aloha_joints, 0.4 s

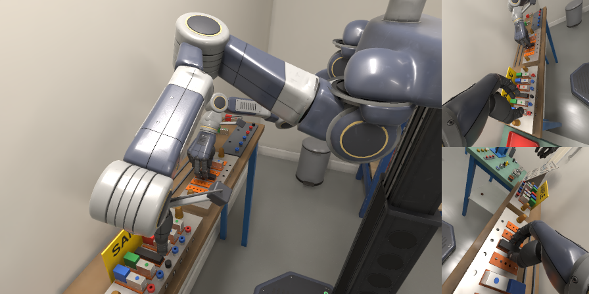R joints 23 42 -61 83 65 -77 -47, 454 13 39, 0 2 -100, 4 100 2, 12, tips 16 33 125, 25 59 126, 7 60 126, -10 43 56, -22 42 51. L joints 5 108 107 97 -90 -105 -152, 368 395 180, 0 0 -100, -57 82 0, 27, tips 15 -26 124, 24 -67 125, 6 -67 125, -10 -40 66, -21 -39 59. Torso joints 679. Base. Camera 156 661 581, 30 -80 -52, -93 -36 2
[0.093, 1.888, 1.866, 1.687, -1.566, -1.831, -2.653, 0.28, 0.015, -0.026, 0.124, 0.024, -0.067, 0.125, 0.006, -0.067, 0.125, -0.010, -0.040, 0.066, -0.021, -0.039, 0.059, 0.402, 0.738, -1.072, 1.455, 1.134, -1.344, -0.819, 0.13, 0.016, 0.033, 0.125, 0.025, 0.059, 0.126, 0.007, 0.060, 0.126, -0.010, 0.043, 0.056, -0.022, 0.042, 0.051, 0.679, 0.000, 0.000, 0.000]

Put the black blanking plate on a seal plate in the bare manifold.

[0.092, 1.889, 1.866, 1.686, -1.566, -1.831, -2.651, 0.28, 0.015, -0.026, 0.124, 0.024, -0.067, 0.125, 0.006, -0.068, 0.125, -0.010, -0.040, 0.065, -0.021, -0.039, 0.059, 0.398, 0.746, -1.065, 1.451, 1.144, -1.355, -0.816, 0.00, 0.020, 0.059, 0.114, 0.022, 0.045, 0.120, 0.006, 0.047, 0.119, -0.010, 0.043, 0.055, -0.022, 0.042, 0.051, 0.678, 0.000, 0.000, 0.000]
